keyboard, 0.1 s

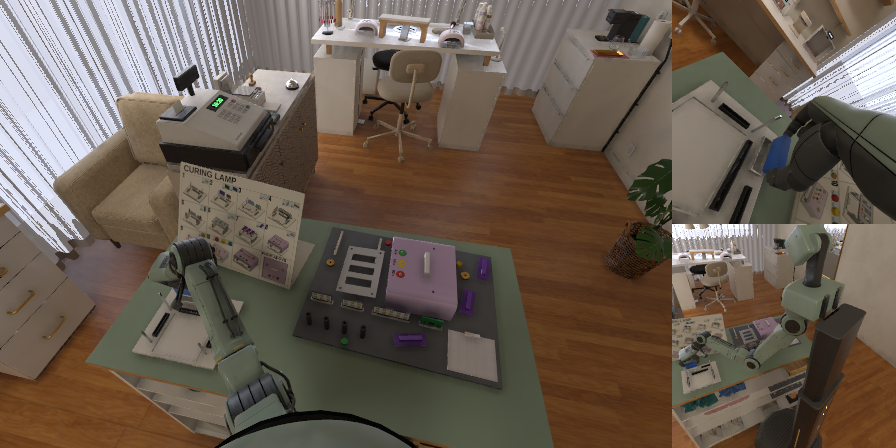R -423 769 502, 3 97 23, -96 -3 27, 40, tips 19 16 149, 19 97 150, 8 54 76, -14 51 67. Base. Camera 851, 0 72 70, 100 0 0

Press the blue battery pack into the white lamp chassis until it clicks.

> a1 f4 x15
